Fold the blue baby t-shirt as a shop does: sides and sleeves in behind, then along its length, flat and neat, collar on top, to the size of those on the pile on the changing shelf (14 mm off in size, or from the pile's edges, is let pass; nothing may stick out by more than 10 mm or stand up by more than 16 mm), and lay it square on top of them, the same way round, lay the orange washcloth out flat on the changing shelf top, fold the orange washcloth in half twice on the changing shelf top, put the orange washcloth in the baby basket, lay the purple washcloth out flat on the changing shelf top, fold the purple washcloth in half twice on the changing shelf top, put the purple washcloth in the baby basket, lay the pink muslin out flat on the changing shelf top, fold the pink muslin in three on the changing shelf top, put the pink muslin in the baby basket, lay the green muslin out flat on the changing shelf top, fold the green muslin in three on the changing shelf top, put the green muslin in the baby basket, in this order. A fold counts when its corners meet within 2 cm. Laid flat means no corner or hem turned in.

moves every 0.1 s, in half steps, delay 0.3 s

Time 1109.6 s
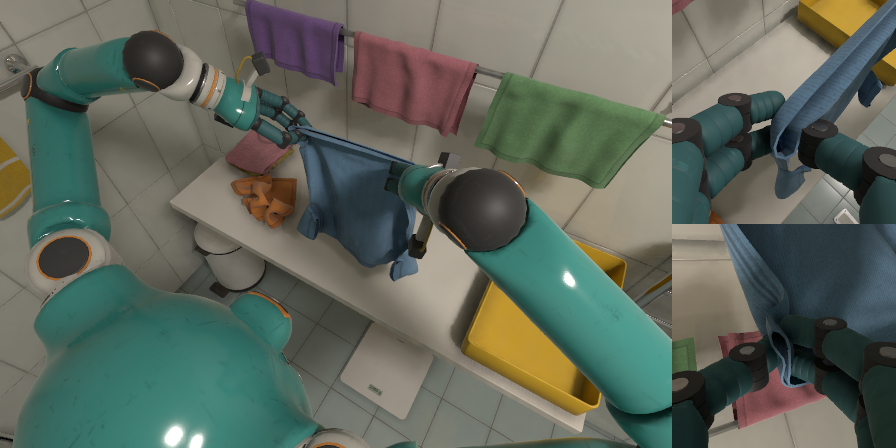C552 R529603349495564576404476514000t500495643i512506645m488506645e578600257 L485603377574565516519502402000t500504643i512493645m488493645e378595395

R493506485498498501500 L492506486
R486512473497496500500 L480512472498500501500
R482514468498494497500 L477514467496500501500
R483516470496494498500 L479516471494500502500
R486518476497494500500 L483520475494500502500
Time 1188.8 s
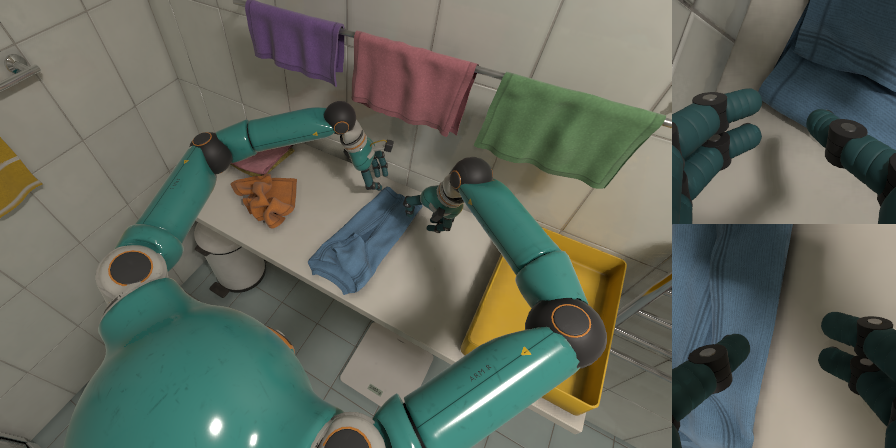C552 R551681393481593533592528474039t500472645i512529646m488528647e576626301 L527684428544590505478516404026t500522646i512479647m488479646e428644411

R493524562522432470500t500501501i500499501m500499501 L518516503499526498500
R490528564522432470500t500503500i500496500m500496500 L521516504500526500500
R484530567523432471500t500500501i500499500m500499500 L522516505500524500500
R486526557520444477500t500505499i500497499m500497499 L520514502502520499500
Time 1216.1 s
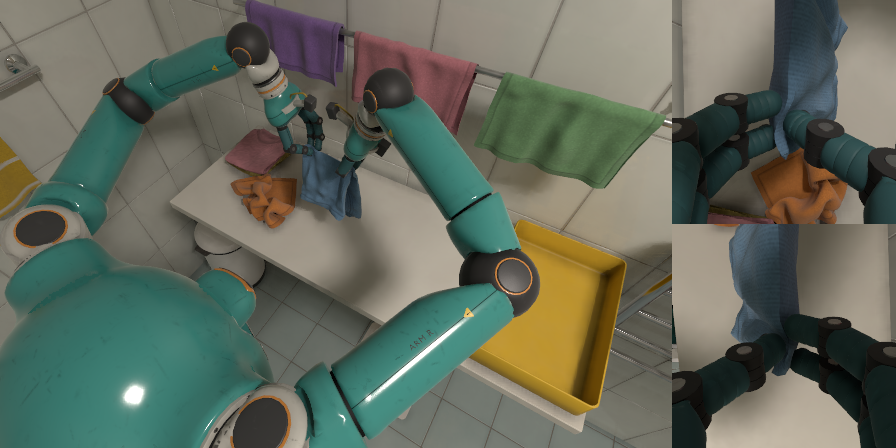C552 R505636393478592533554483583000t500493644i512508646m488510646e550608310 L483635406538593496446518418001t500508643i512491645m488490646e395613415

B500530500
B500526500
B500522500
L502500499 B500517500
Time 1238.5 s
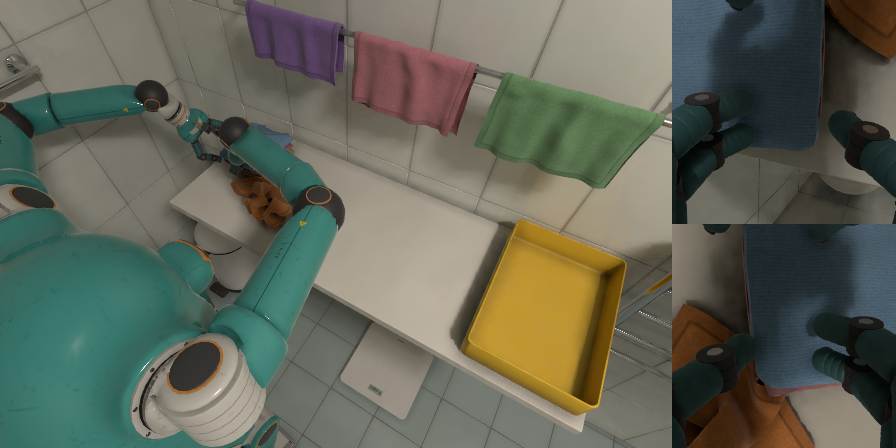C552 R436681448485581556548456576025t500479644i512522646m488522646e491631357 L418681458547586520452544424038t500531645i512476647m488476647e321627418

hold
Lt500496500
R500504500 L500504500t500495499i500504499m500504499
R500512500 L500512500t500498500i500501500m500501500
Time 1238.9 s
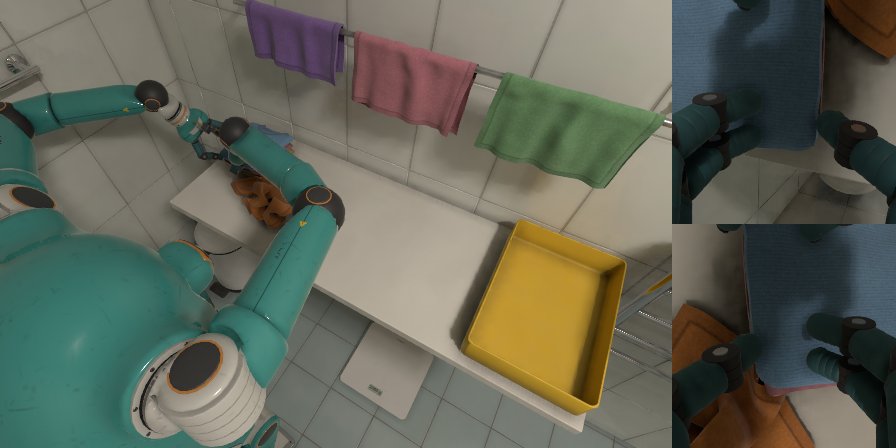C552 R437681448485581556548456576026t500478645i512521647m488522647e491631357 L418681458547586520452544424029t500526645i512480646m488480646e321627418

R500518500 L500518500i500499500m500499500
R500518500 L500516500
R500516500 L500514500
R500514500 L500514500
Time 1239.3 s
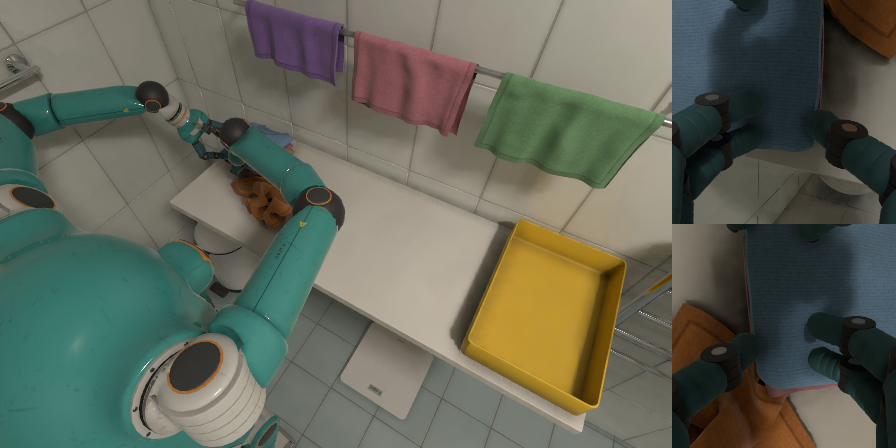C552 R436682448485581556548456576027t500478646i512521647m488522647e491632357 L418682458547586520452544424024t500522645i512481646m488481646e321628418

R500512500 L500514500
R500512500 L500512500
R500510500 L499512498
R500510500 L499510498
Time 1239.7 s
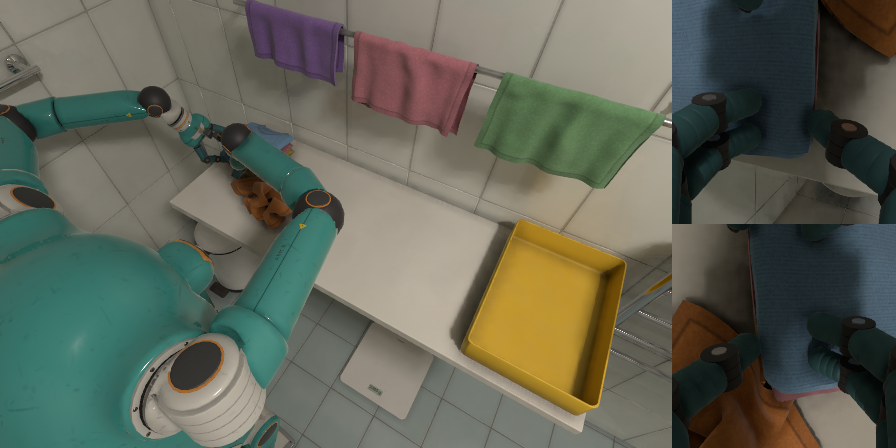C552 R437686448485581556548456576027t500478646i512521647m488522647e491634357 L418685458547586520452544424027t500522645i512479646m488479646e321630418

L500506500
R500504500
hold
Rm500499500
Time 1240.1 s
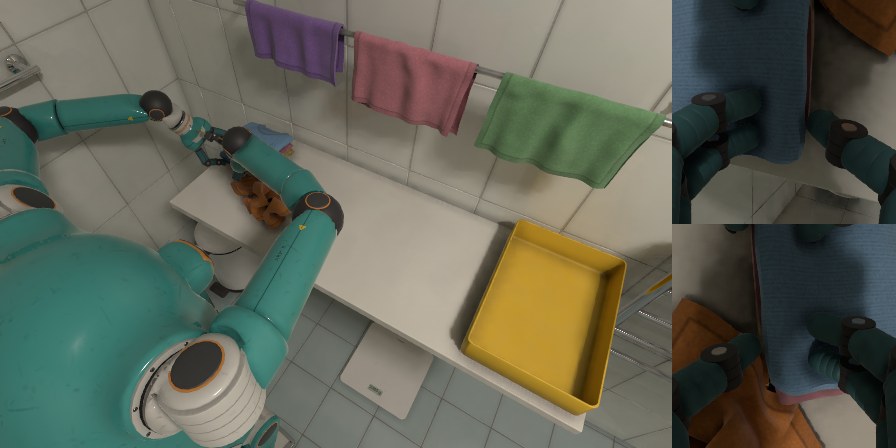C552 R437688448485581556548456576027t500478646i512521647m488522647e490634357 L418687458547586520452544424027t500522645i512479646m488478646e321630418

Rm500499499
Rt500503499i500498499m500497499 Lt500498500i500501500m500501500
R500502500t500506498i500495498m500495498 L500502500502500499500t500493498i500505499m500505499
R500502500502500499500t500501500i500499500m500499500 Lt500499500i500500501m500501500
R499502498t500504499i500496499m500496499 L499502498502500499500t500496499i500504499m500504499
R499502498502500499500t500509497i500492498m500491498 L499502498502500499500t500491497i500508498m500509498
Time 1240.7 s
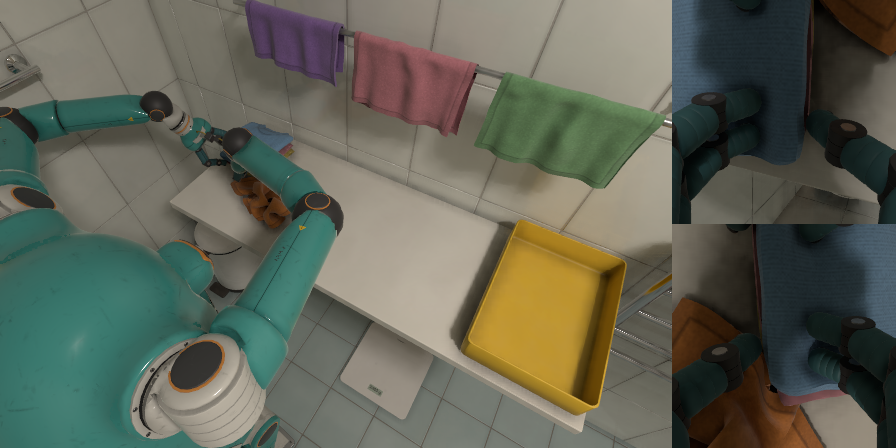C552 R437688448485581556548456576025t500479645i512520646m488522646e490634357 L418688458547586520452544424025t500521645i512479646m488478646e321630418

R499502498502500499500t500514494i500489496m500487496 L499502498502500499500t500486494i500512496m500513496
R499504498502500499500t500512495i500490497m500487496 L499502498502500499500t500488495m500512496
R499504498502500499500m500488496 L498502497502500499500i500508498m500511497
R499504498t500505499i500495499m500489497 L497504500502500499500t500494498
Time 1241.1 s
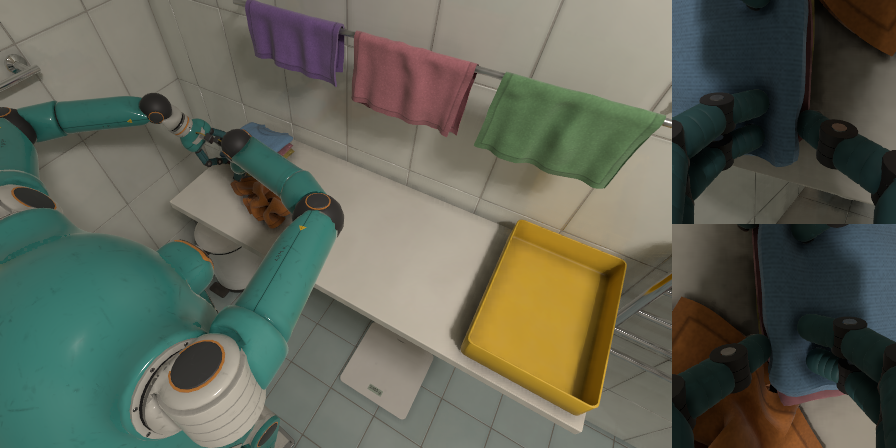C552 R437688448486581558547454575013t500487643i512514645m488520646e491635357 L418688458548585521453546425012t500513643i512485645m488482646e320630417

R499504498502500499500t500505499i500494499 L497504500t500494498
R499506498i500494498m500489497 L499504498502500499500t500493498i500507497m500510497
R499506498t500506498i500493498m500488497 Li500508497
R499506498500500500500 Lt500492497
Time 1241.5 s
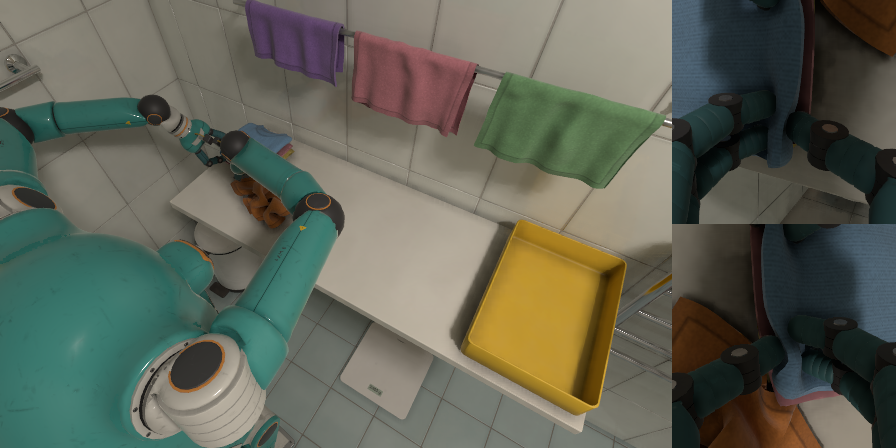C552 R436688448487580559547452574004t500492641i512510644m488516645e491635356 L418688458549584523453548426005t500509641i512488645m488486645e319630417

R499506498502500499500t500507497 L497506500500500500500m500511496
Ri500492497m500487496 L497506500502500499500i500509497
R499508498500500500500t500507497 L499506498
R499508498500500500500 L499506498
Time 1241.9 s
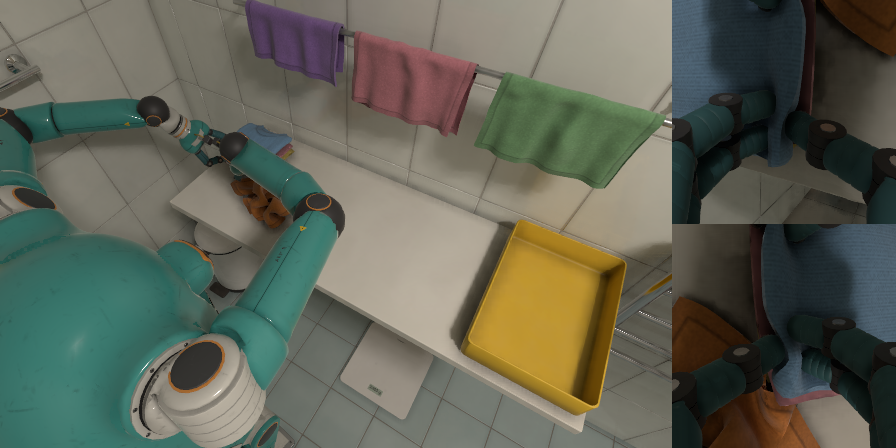C552 R436688448488579560547451574003t500492642i512510645m488516646e491635356 L418688458550583524454549426004t500508642i512488645m488486646e319630416

L499506498500500500500t500492497
hold
hold
hold
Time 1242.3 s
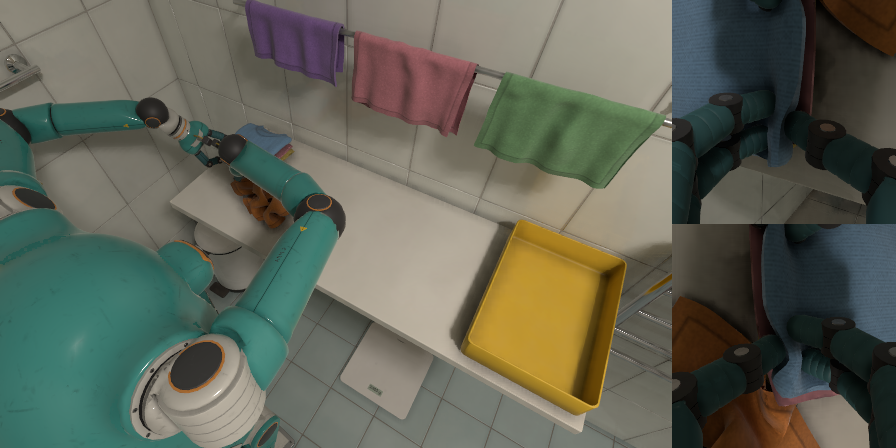C552 R436688448489578561546449573003t500493642i512510645m488516646e491635356 L417688458551582525454550427004t500508642i512488645m488486646e318630416

hold
Li500510496
R500504500 L498504501
R501498502502500499500 L500496503503500500500
R501492502505500496500 L502490503506500498500
R502486503508500497500m500488496 L502486503508500494500m500511496
R501484504509500495500t500508497 L501482504508500494500t500492496
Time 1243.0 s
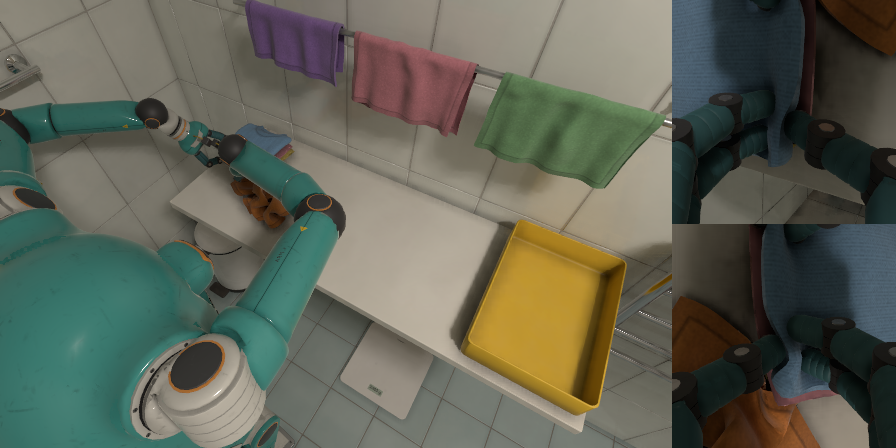C552 R436688448489578562546449573003t500493642i512510645m488515646e492635356 L417688458551582526454551427004t500508642i512488645m488486645e318629416

R502482506509500495500i500491497 L504482505509500495500t500496499i500506498m500507498
R502482506508500494500m500490496 L504484505509500495500t500500501i500503499m500503499
R505484506506500495500t500509496 L504484505506500495500
R504486505508500497500i500490496m500489496 L502484506506500495500t500498499i500504499m500504499
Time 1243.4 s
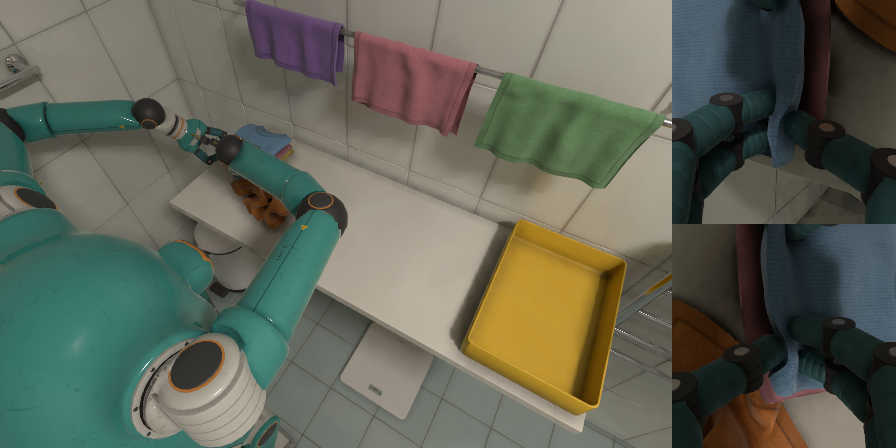C552 R437684449492574566544443569002t500492642i512510645m488512646e492633356 L418684459554578531456557431003t500508642i512488645m488488645e317628415

R505486506509500495500 L503484508509500495500t500497499
R504486505506500495500 L505486506509500495500
R502492503503500498500
hold
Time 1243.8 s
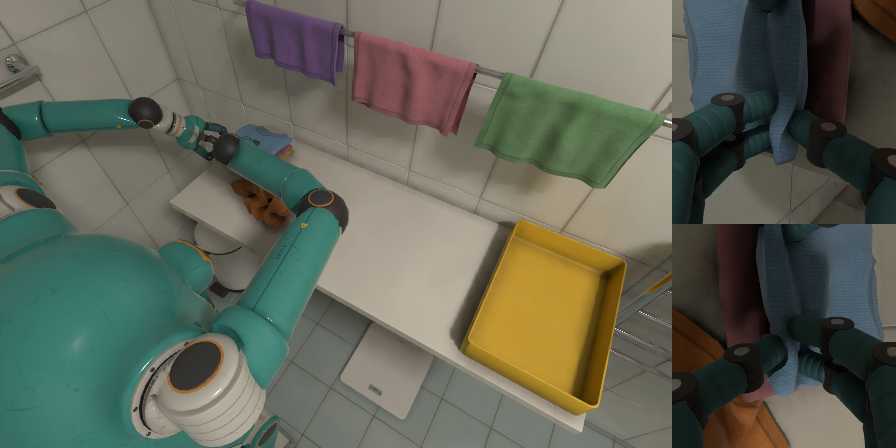C552 R438681450494571571542437566001t500492642i512510645m488512646e493632356 L419680460557575535458563434004t500510644i512489645m488489646e315627414

L500502500
hold
R502496503502500499500 L501498502502500499500
R507484512509500495500 L507484512506500495500
R512470521514500492500 L512470521512500493500
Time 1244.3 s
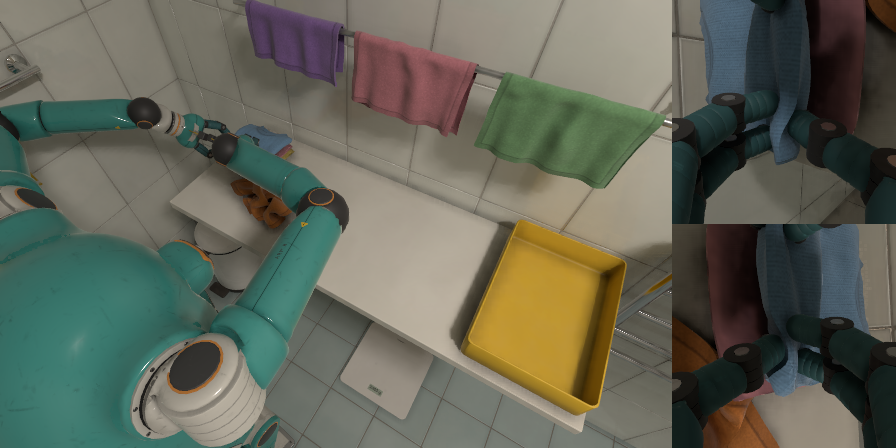C552 R438680450495570572541436565001t500492642i512509645m488512646e493631356 L419679460558573537459565435004t500510644i512489646m488489646e315626414

R516462526515500490500 L516462526515500490500
R517460528515500490500 L517460525515500490500
R517460528515500490500 L518458529515500490500
R518456529515500490500 L519456531515500490500
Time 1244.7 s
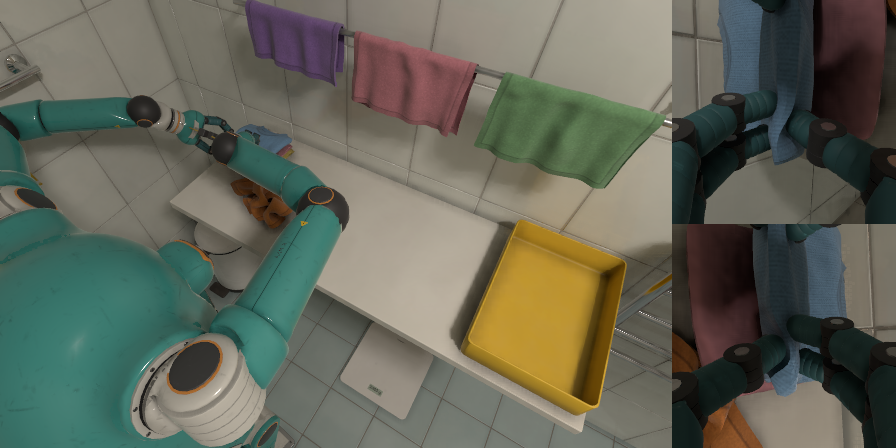C552 R440675454498565576538430561001t500492642i512509645m488512646e493629356 L421675464560568541462570440004t500510644i512489646m488489646e315626414

R518454526515502493500 L516454526514500492500
R513456520513500494500 L513454520514500492500
R507458512509500495500 L508458514
R503460508503500498500e498484501 L503460508
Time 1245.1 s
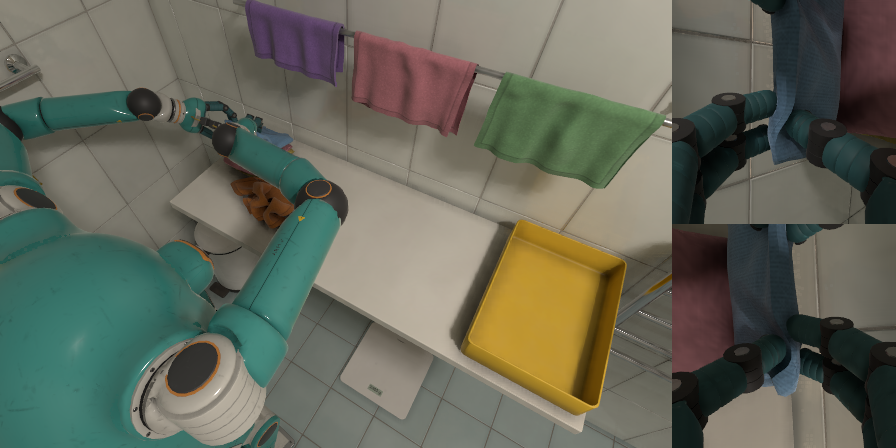C552 R444665460502556583533421552001t500492642i512509645m488512646e492625357 L425665470565559548467579448004t500510644i512489646m488489646e317627415

R502460503t500510496e497484500 L501458504
R502462503e500480500 L500462503
R501462502e500478500 L501462502
R502468499498500501500i500490496 L502466499
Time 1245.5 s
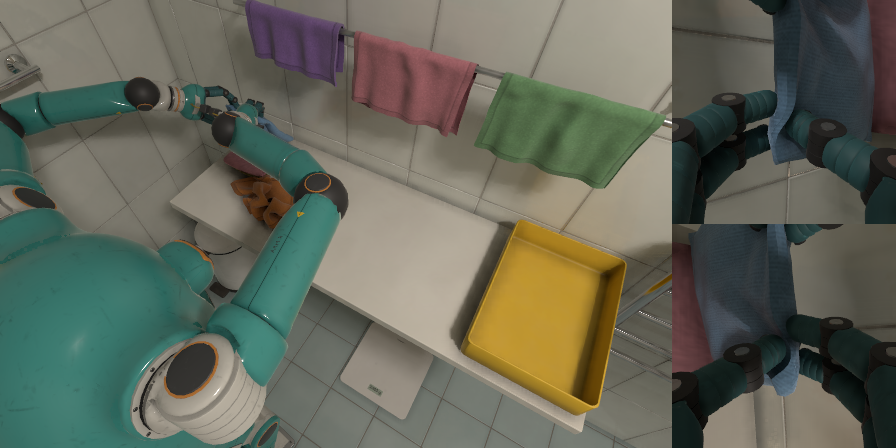C552 R445657462504552586531418548001t500492642i512509645m488512646e493622357 L427657472567555551470582451004t500510644i512489646m488489646e317625415

R501458489495500504500m500489495 L503458490495500504500
R503458475489500506500 L503460475489500506500
R506458459488500507500 L506458459488500507500
R509460450488500507500 L509462450488500507500t500496499
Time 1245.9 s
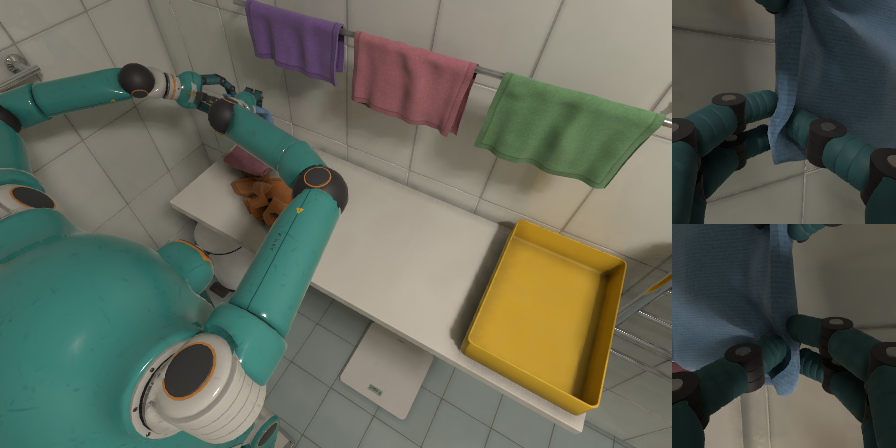C552 R446648462503552585531418549000t500493643i512509645m488512646e493616356 L427648472566555551469582451004t500510644i512489646m488489646e318621416

R513470449488500507500 L513470449488500507500
R521478455489500506500 L519480454488500507500i500504499m500504499
R525490464492500503500 L527490463
R530496471494500502500 L530496471497500502500
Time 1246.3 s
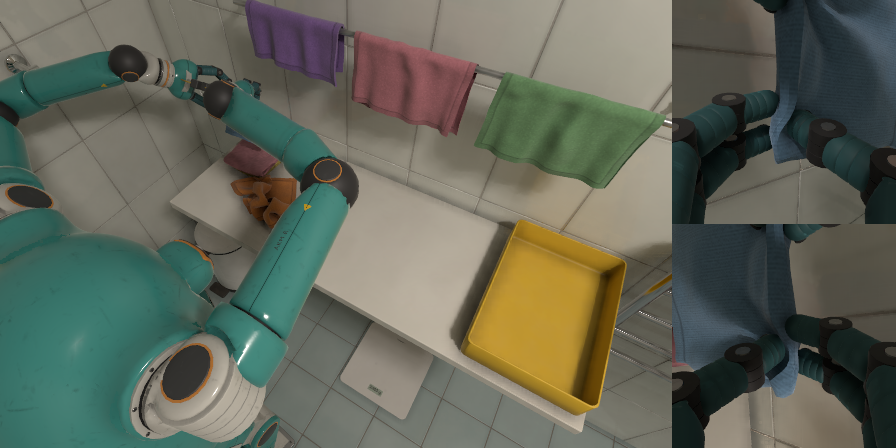C552 R447640455501559581535424555001t500493643i512509645m488512646e498611354 L428640465564562546466576445003t500510644i512489646m488489646e320617417

R532500472 L533500474
R533500471498500501500 L534500473497500502500i500504499
R536502471498500501500 L536500471
R536500471497500502500 L536500471m500505498
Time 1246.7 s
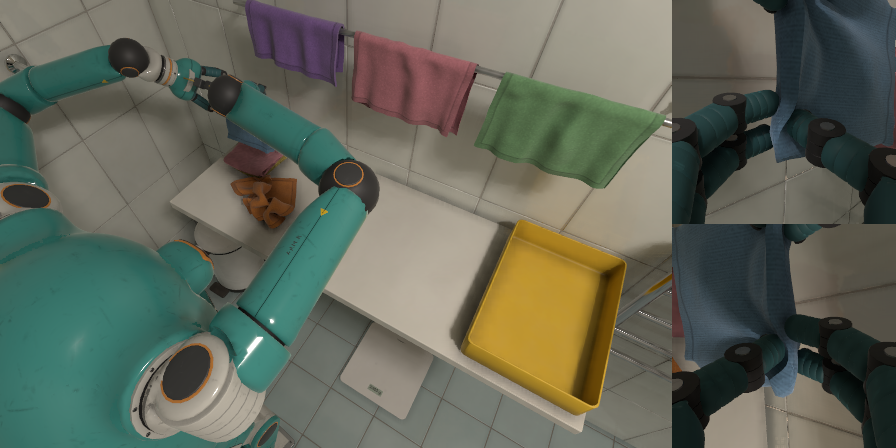C552 R452638446499563577537428559001t500492643i512509645m488512646e505608349 L433637456561567542463572441003t500509644i512490646m488489646e325618420

R538500470 L538500470498500501500t500495498
R539500469 L539500469
R542500469497500500500 L541500468497500500500
R543498468496500501500 L543500468497500500500
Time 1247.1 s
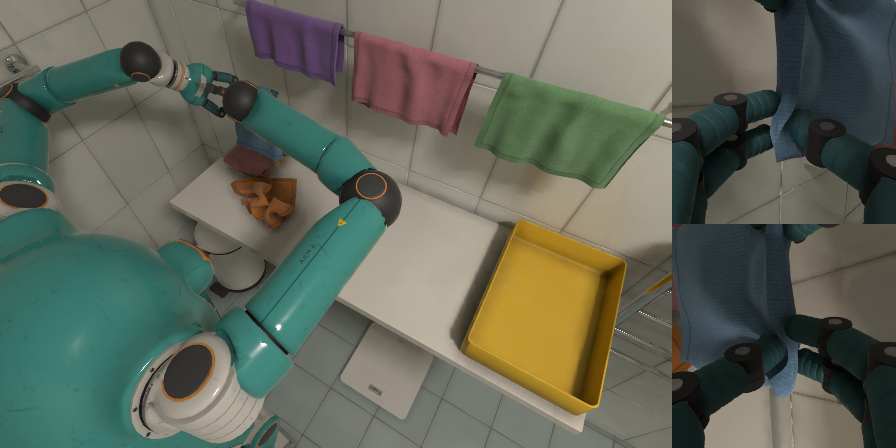C552 R460638439498565576538430560000t500492643i512509645m488512646e515609342 L441637449560568541462570440003t500510644i512490646m488489646e335621425

R545500467 L545500467497500502500
R548502467498500501500 L545500467
R548500467498500501500 L547500465498500501500
R549498466497500502500 L549500466
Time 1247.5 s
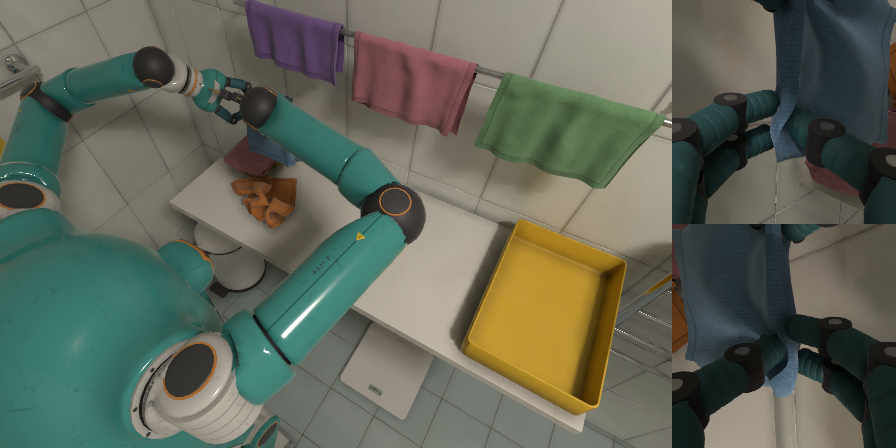C552 R468638433498566575539431561000t500492643i512509645m488511646e521608336 L449637443560569540462569439003t500509644i512490646m488489646e343622428

R551498464 L551500464497500500500
R548500467 L548500467
R529500479 L529500479498500501500
hold
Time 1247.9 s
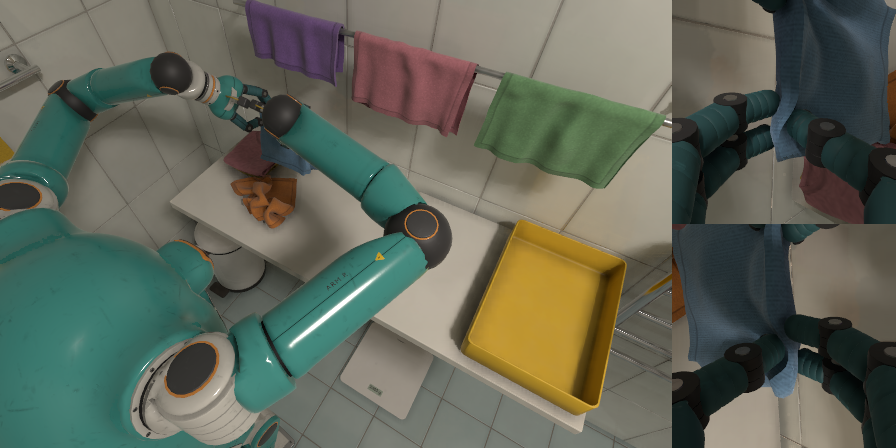C552 R478638425497567574539432562000t500492643i512508645m488511646e528609327 L459637435559570539461568438003t500509644i512490646m488489646e356623431

hold
hold
hold
hold
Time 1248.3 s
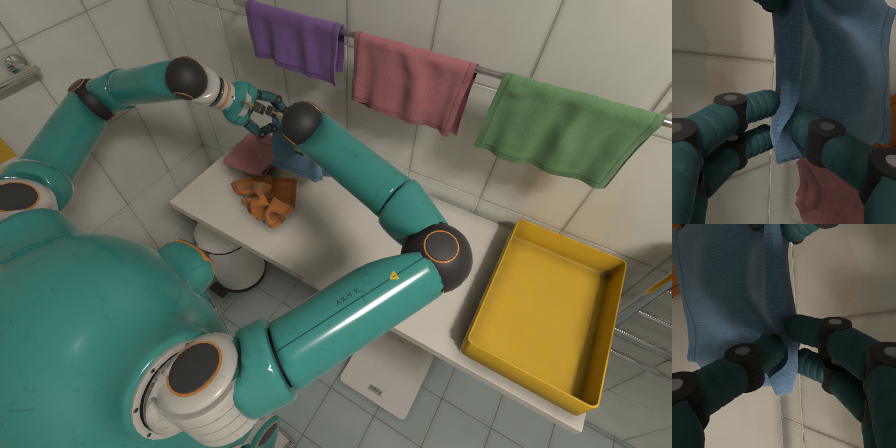C552 R484638420497567574540433563000t500492643i512508645m488511646e532609320 L466637430559571539460567437003t500509644i512490646m488489646e365623431

hold
R500500500
hold
hold
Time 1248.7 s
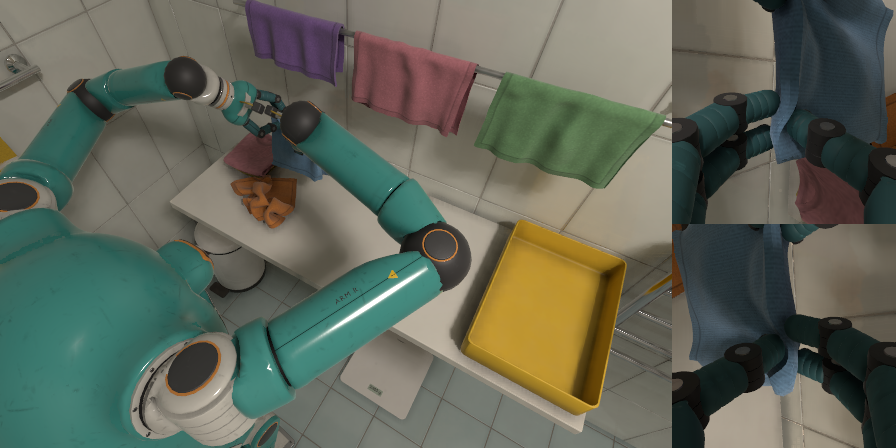C552 R484638420497567574540433563000t500492643i512508645m488511646e532609320 L466637431559571539460567437003t500509644i512490646m488489646e365623431

hold
B500498500
B500494500
B500489500
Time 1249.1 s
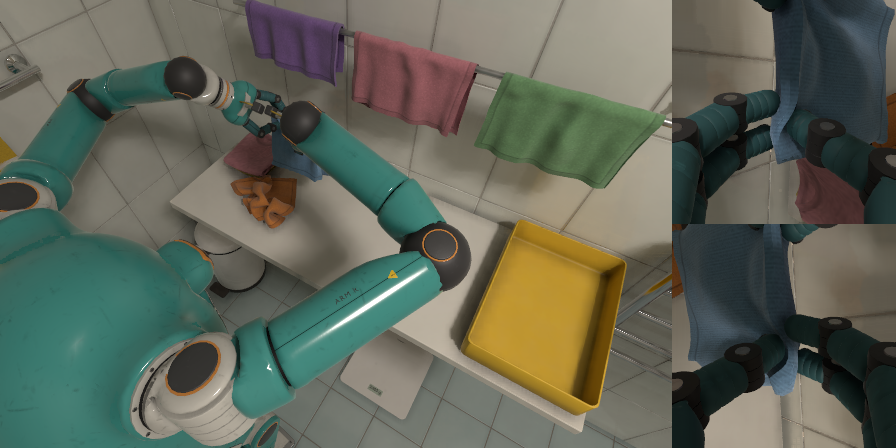C552 R484638421497567574540433563000t500492643i512508645m488511646e532609320 L465637431559571539460567437003t500509644i512490646m488489646e364623431

B500483500
B500477500
B500472500
B500469500
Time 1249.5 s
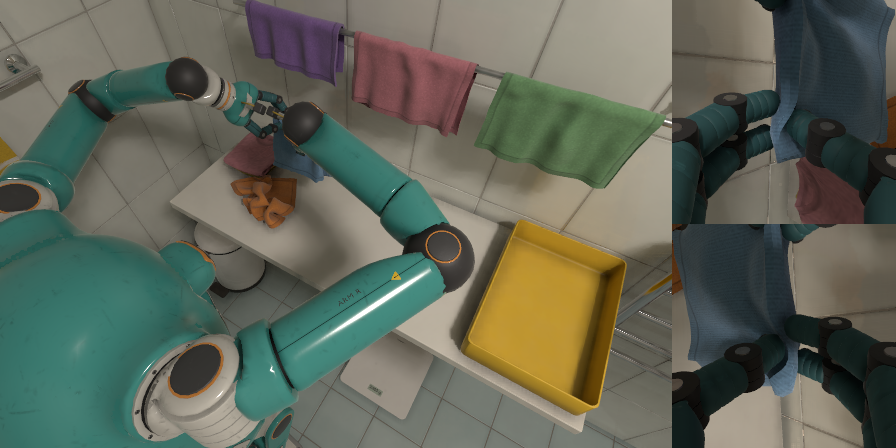C552 R487638419497567574540433563000t500492643i512508645m488511646e536609318 L468637429559571539460567437003t500509644i512490646m488489646e368623429

B500467500
B500465500
B500464500
B500464500
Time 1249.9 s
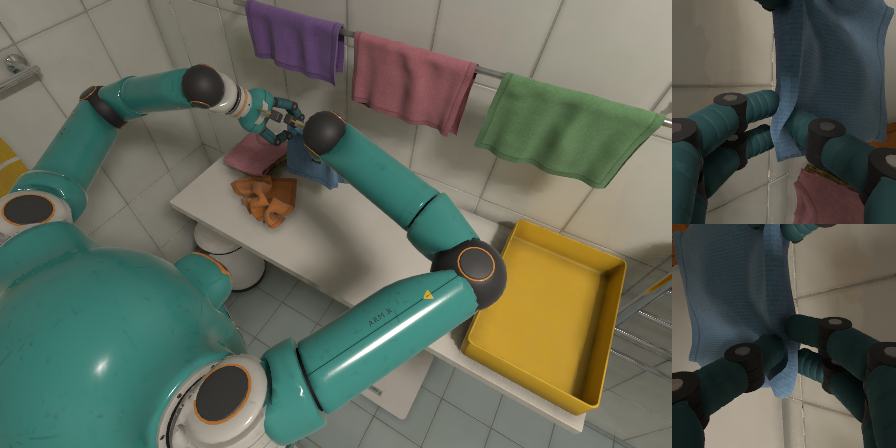C552 R497638412497567574540433563000t500492643i512508645m488511646e547609310 L478637422559571539460567437003t500509644i512490646m488489646e379623421

B500466500
B500468500
B500472500
B500476500
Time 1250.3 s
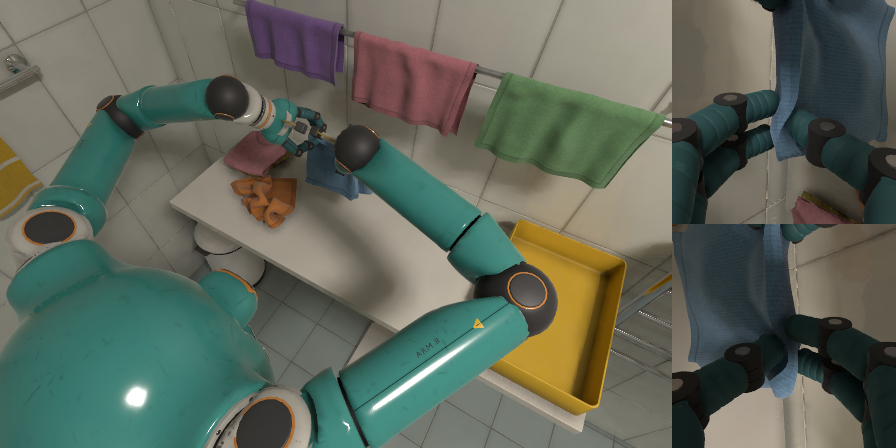C552 R510638402497567574540433563000t500492643i512508645m488511646e559609301 L491637413559571539460567437003t500509644i512490646m488489646e391623412

B500481500
B500487500
B500493500
hold
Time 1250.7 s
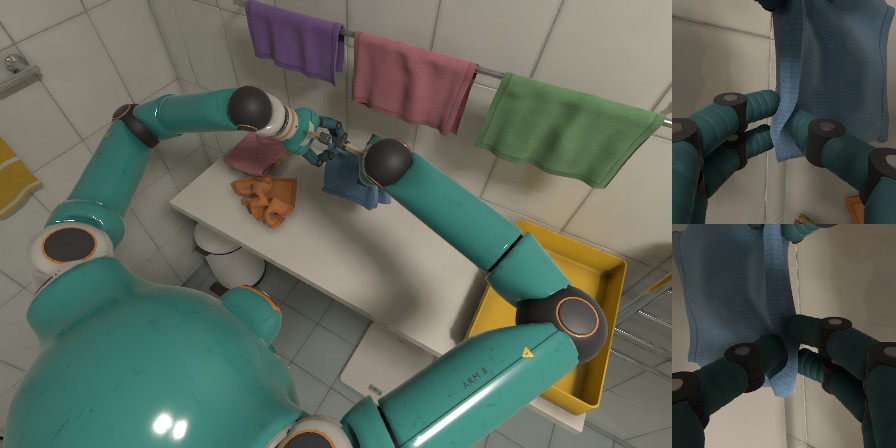C552 R518638396497567574540433563000t500492643i512508645m488511646e566609296 L499637406559571539460567437003t500509644i512490646m488489646e398623407

hold
hold
hold
hold
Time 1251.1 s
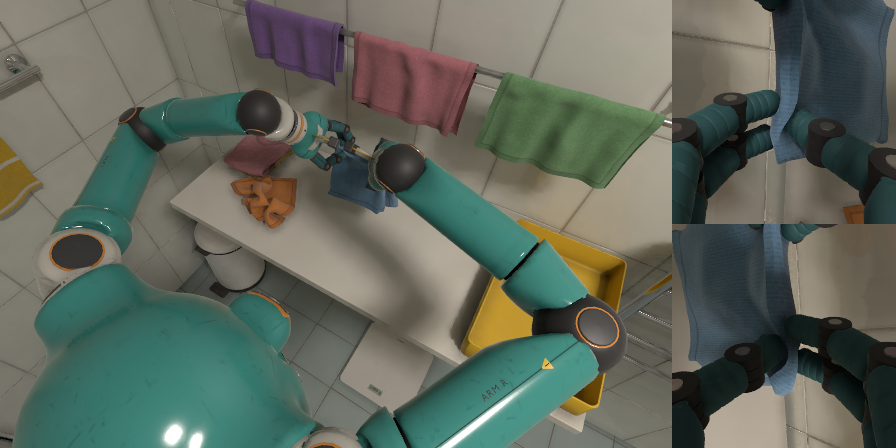C552 R521638394497567574540433563000t500492643i512508645m488511646e569609294 L502637404559571539460567437003t500509644i512490646m488489646e401623405

hold
R501502502 L501502502
R512510508505500496500 L512510508505500496500
R524522514511500494500 L524522514511500494500
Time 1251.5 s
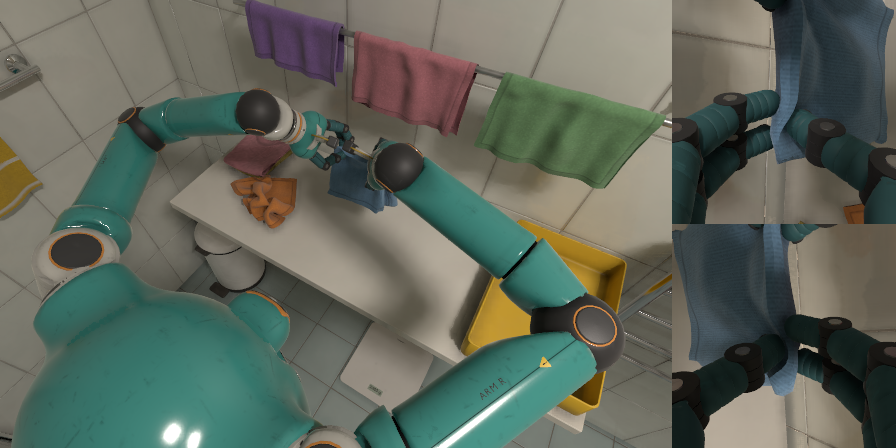C552 R521638394497567574540433563000t500492643i512508645m488511646e569609294 L502637404559571539460567437003t500509644i512490646m488489646e401623405

R532526518512500493500 L531526519512500493500
R532526521514500492500 L532526521514500492500
R531524519514500492500 L529524520514500492500
R529524520512500493500 L529524520514500492500
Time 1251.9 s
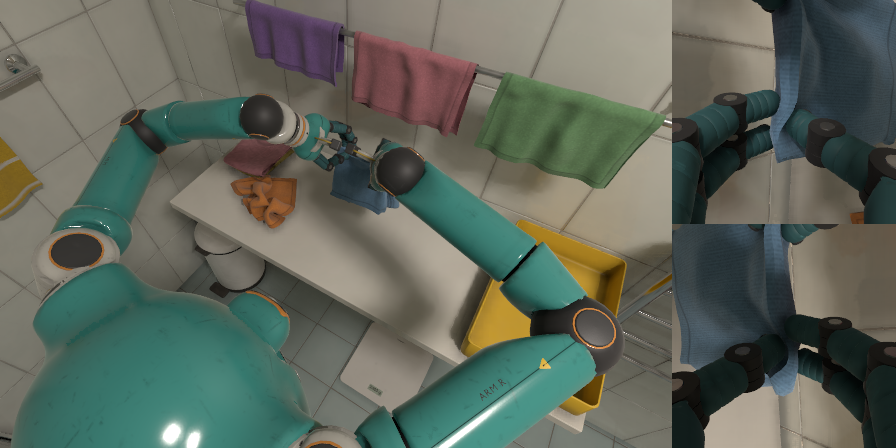C552 R524641396499564577537429560000t500492643i512508645m488511646e570613293 L506640407561567542462571441003t500509644i512490646m488489646e403626405

R532522521512500493500 L530522522514500492500
R530522522515500493500 L529524523512500493500
R530522522515500493500 L530522522512500493500
R532522523512502493500 L530520522512500493500
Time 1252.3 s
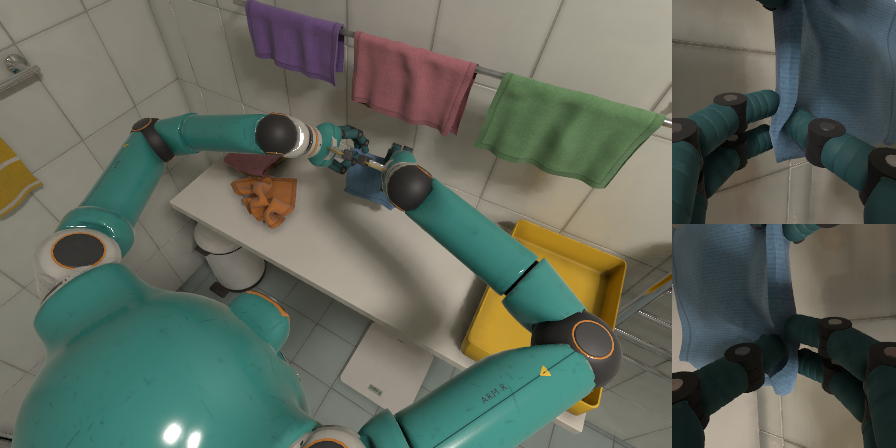C552 R531645401502556583533422553000t500492643i512508645m488511646e572618291 L512645411565559548467579448003t500509644i512490646m488489646e406631404

R534520527511502494500 L533518525509500493500
R535516528509500495500 L534518529508500494500
R538516531506500495500 L536516533506500495500
R540514534505500496500 L537514534508500497500t500495498i500505498
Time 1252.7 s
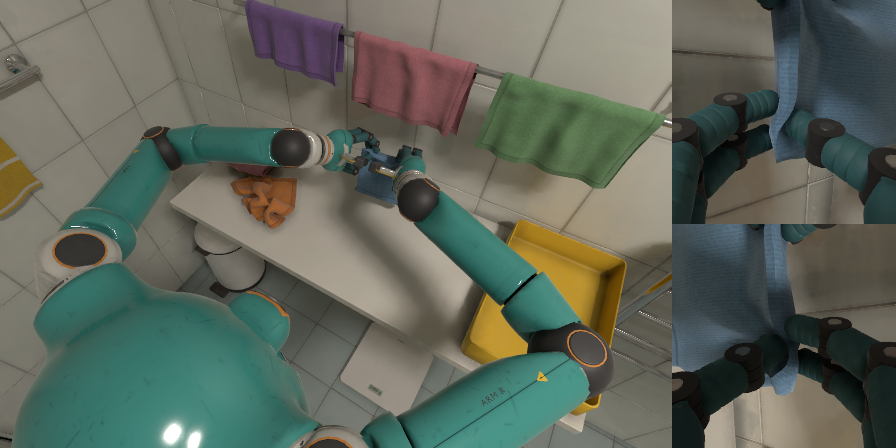C552 R537649405505549587529416546000t500493643i512508645m488511646e572623291 L518649416567552553471584454003t500509644i512490646m488489646e408635404

R539514533506500498500 L539514533508500497500
R535516528508500497500 L534516529506500495500t500493497i500506497m500506498
R526518520506500495500 L525518521506500495500t500492496i500508497m500508497
R516520513505500496500 L516520513505500496500t500490496i500509497m500509497
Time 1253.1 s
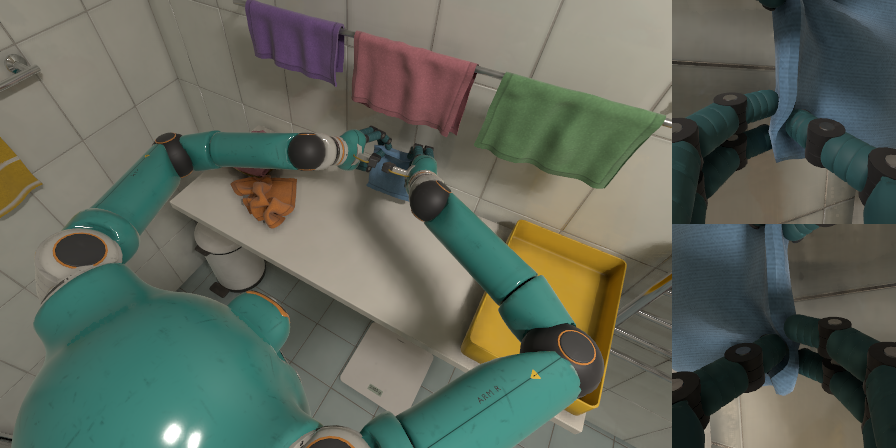C552 R547653413506544590526413541000t500493643i512508645m488511646e571627292 L528653423569546555474587459003t500509644i512490646m488489646e414638403

R508526507504502499500 L508528507503500498500t500492497i500507497m500508497
R502536503 L501536502t500496498i500504498m500505498
R500540500 L498540501t500496498i500505498
R500536497 L499536498
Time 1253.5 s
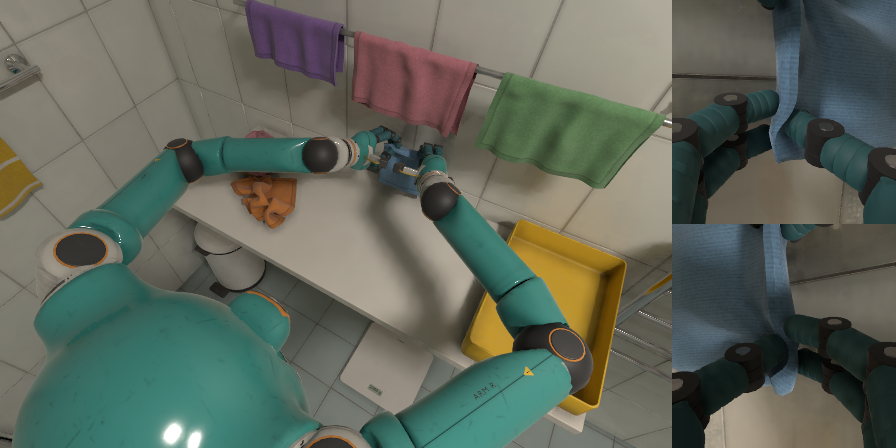C552 R551657417507540591523410538000t500493643i512508645m488511646e570632293 L533657428570542557477590462002t500508644i512490646m488489646e417642401

R494532489498500501500 L493532488498500501500
R488524479 L487524480497500502500
R481516469496500501500 L480520472497500502500
R479518463494500502500 L477518465497500502500
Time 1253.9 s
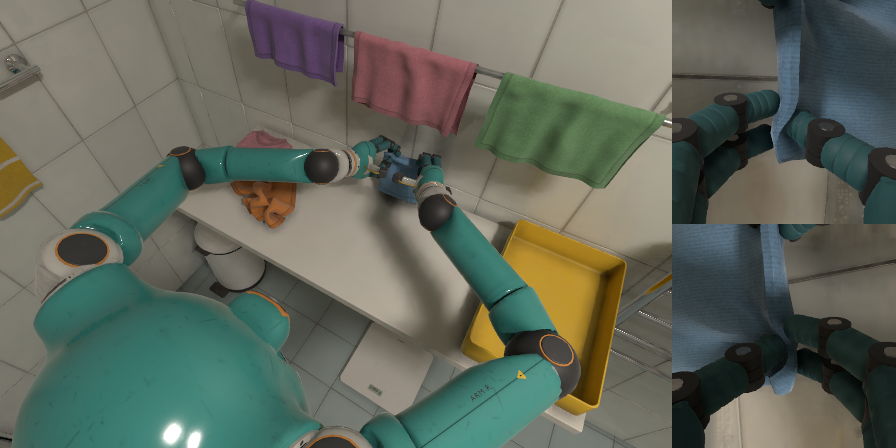C552 R551665417508540591524410537000t500493643i512508645m488511646e570638293 L533665427570542557477590462002t500509644i512490646m488489646e416646400

R481516467495500504500 L480514465495500504500
R482516471495500504500 L482514471495500504500
R483514472494500502500 L484514474494500502500
R484512474494500502500 L484514474494500502500
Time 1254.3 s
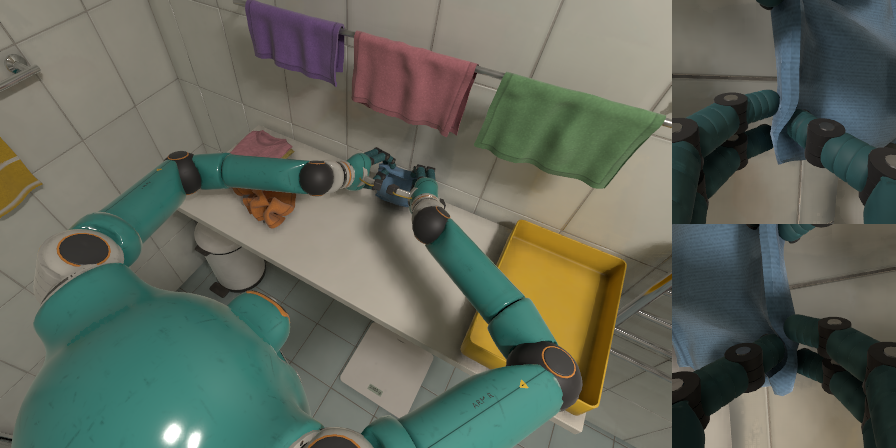C552 R548669411507542590525412539000t500493643i512508645m488511646e571639290 L529669422570544556476589461002t500509644i512490646m488489646e414648400

R486514476495500504500 L483514475494500505500e492512496
R486516476495500504500 L484516474494500505500e492512496
R486518476491500505500 L486518476494500505500
R486520476489500506500 L486522476491500505500
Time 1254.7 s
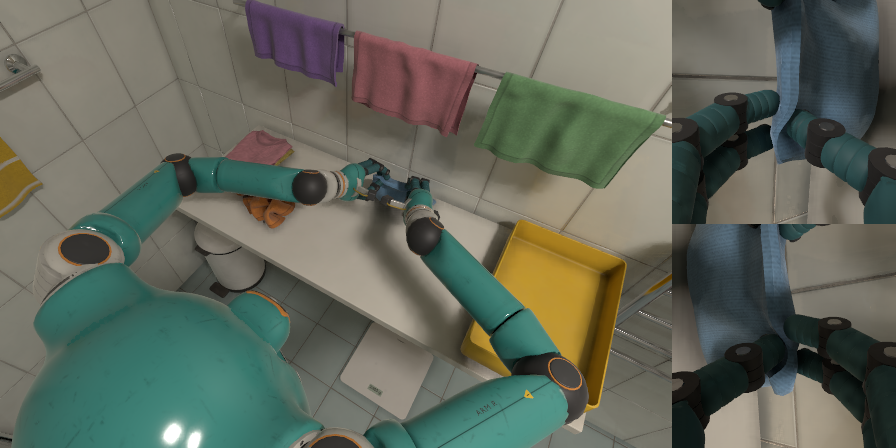C552 R544672405506546589527414543000t500493643i512508645m488511646e572641286 L525672415569548554473586457002t500509644i512490646m488489646e411650400

R484522477489498506500 L484524477488500507500
R484526477489498506500 L485524478488500507500
R485526478489500506500 L485526478491500507500
R487530477488500507500m500489496 L487530477489500506500
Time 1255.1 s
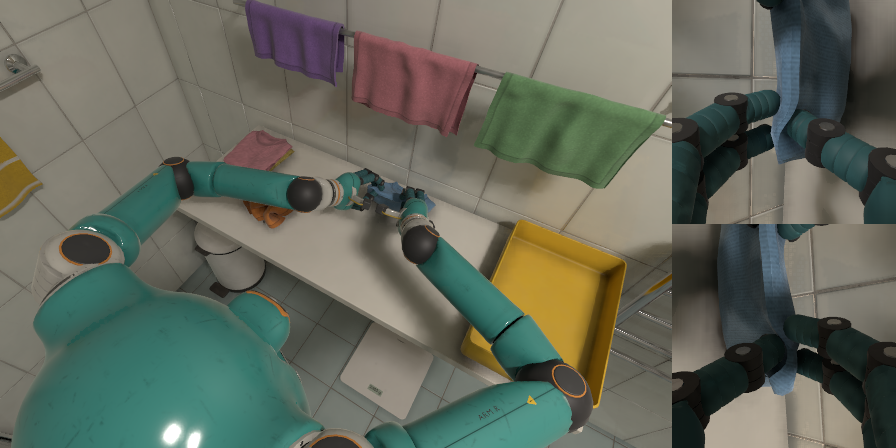C552 R540677399504552586531418548000t500492643i512508645m488511646e573641284 L521677410567554551470582452002t500509644i512490646m488490646e410652399

R487534477486500508500 L487532477486500508500
R487536477485500510500t500511495e502494499 L487536477485500510500
R487536480485500510500e501494502 L487536480485500510500
R488534482485500510500 L488536482485500510500
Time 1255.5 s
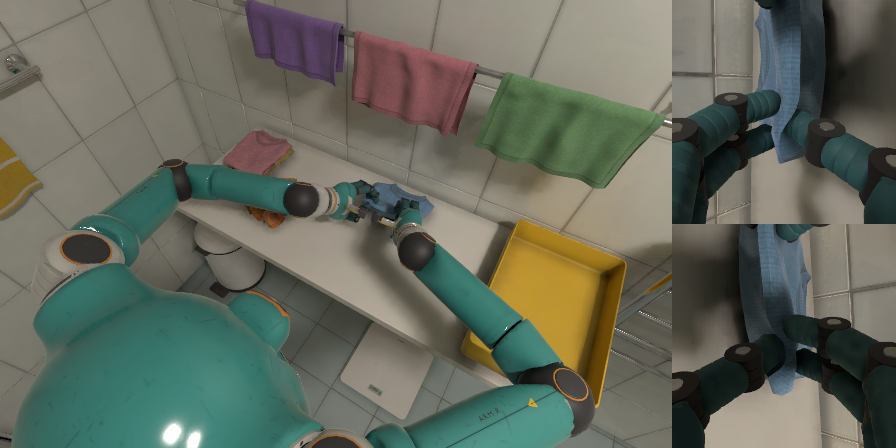C552 R537683394501559581534424555000t500492643i512508645m488511646e573641283 L518683405564562546466576445002t500509644i512490646m488490646e409653399

R490532485483500511500i500491496 L490532485483500511500
R493524488485500510500 L494524489483500511500
R494520492485500510500 L495520494485500510500
R495518494485500510500 L495518494486500508500
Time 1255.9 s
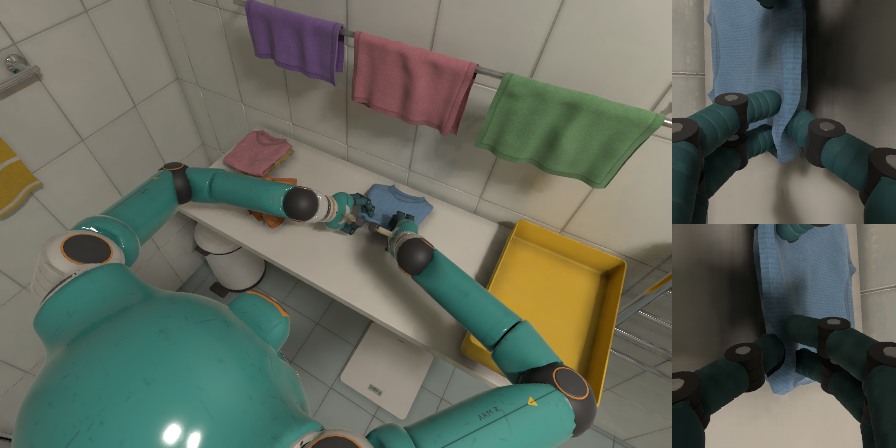C552 R534691390497568574540433563000t500492643i512508645m488511646e573640283 L515691400559571538460567437002t500509644i512490646m488490646e409655398

R498510497489500506500 L496510495491500505500
L499502498
L500500500498500501500
hold
